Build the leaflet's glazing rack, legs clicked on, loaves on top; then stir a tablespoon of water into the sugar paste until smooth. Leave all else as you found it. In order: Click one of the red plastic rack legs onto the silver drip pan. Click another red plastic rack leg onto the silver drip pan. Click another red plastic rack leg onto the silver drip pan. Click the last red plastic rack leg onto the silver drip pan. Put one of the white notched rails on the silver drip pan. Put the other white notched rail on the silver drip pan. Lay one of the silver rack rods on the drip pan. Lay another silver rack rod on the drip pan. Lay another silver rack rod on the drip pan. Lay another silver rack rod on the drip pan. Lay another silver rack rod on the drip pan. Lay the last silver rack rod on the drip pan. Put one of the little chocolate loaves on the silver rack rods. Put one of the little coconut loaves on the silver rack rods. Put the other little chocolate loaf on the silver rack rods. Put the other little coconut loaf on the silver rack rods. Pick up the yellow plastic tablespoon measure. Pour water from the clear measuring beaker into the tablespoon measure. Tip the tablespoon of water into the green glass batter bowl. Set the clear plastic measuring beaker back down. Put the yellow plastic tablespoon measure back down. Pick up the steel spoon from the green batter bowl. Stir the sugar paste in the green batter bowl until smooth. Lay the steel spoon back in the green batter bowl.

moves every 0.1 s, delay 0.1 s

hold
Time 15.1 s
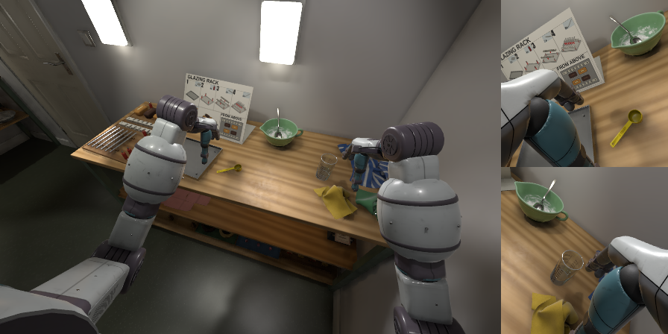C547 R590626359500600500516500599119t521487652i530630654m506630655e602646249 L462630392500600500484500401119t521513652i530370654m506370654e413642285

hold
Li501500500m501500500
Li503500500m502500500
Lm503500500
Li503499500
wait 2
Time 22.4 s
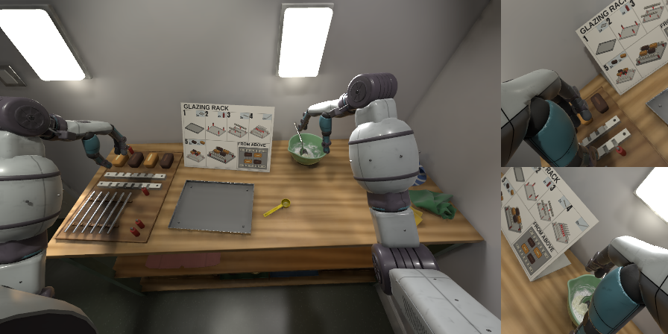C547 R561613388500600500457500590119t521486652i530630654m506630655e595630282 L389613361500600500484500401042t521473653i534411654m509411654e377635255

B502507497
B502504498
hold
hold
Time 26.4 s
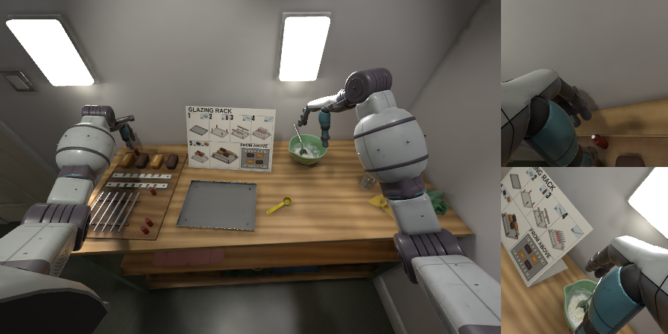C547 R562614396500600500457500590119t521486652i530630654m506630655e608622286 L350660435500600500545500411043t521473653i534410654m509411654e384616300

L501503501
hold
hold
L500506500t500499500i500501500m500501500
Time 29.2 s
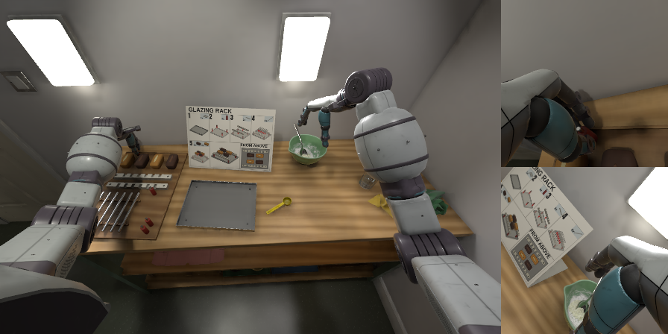C547 R562614396500600500457500590119t521486652i530630654m506630655e608622286 L350672435500600500545500411011t522458654i534427655m509425654e387618300

L499487501t501490498i499501499m500504499
L499472500t501487497i499503499m500506498
L503454497t500491498m500505498
L509446489t500491497i499505498m499506497
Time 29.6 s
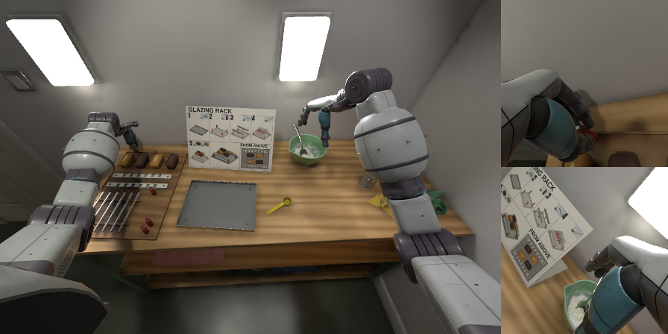C547 R562614396500600500457500590119t521486652i530630654m506630655e608622286 L351661435500600500545500411008t522455653i534427655m509426655e384617299

L522456477t500489497i499506498
L534473466t501487496i499506498m499507497
L541488459t501485495i499507498m500508497
L544490458t501484494i499508497
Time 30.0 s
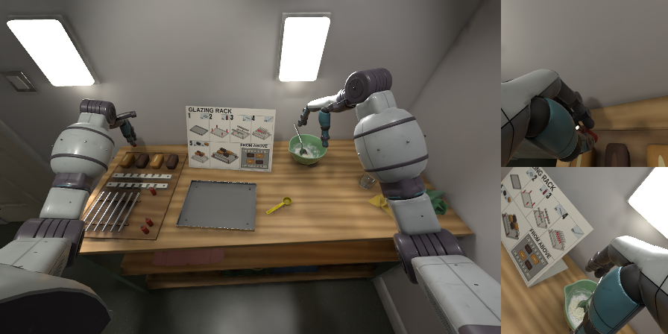C547 R562614396499600500457500590119t521486652i530630654m506630655e608622286 L361648425499600501545501411007t522455653i533428654m508426654e381620291

L549493460
L554496464m499509496
L557498469t501485495
L558500473
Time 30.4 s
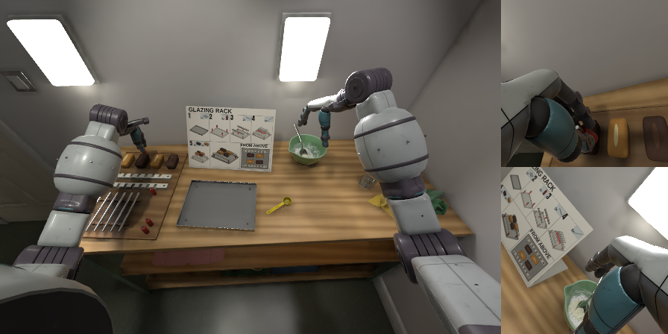C547 R562614397499600500457500590119t521486652i530630654m506630655e608622286 L381645409500600502545502411007t522454653i534428654m509427654e381630278

L559501476
L561503478
L561504477
L560506474499501500500
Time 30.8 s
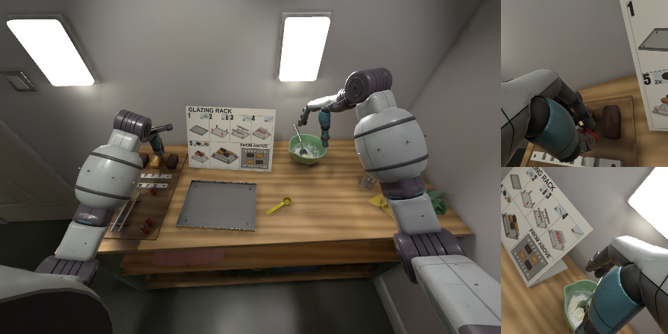C547 R562614396500600500457500590119t521486652i530630654m506630655e608622286 L406645399500600501545501411006t522454653i534428654m508427654e388637274

L558508470
L556512469e519516488
L551523471
L543535476
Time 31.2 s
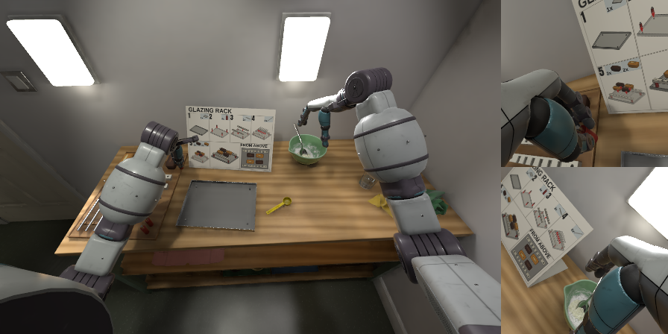C547 R562614396500600500457500590119t521486652i530630654m506630655e608622286 L429649387499600501545501411006t522454653i534428654m508427654e397644269

L527537485
L512530494
L503519498
L500511499
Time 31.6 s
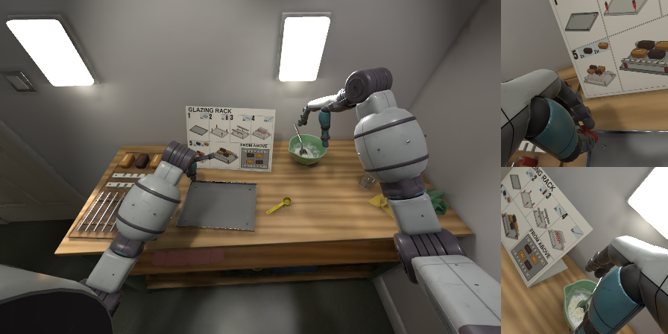C547 R562614396500600500457499590119t521486652i530630654m506630655e608622286 L439662382500600501545501410006t522454653i534428654m508427654e402650262

hold
hold
hold
L502508498501500501500
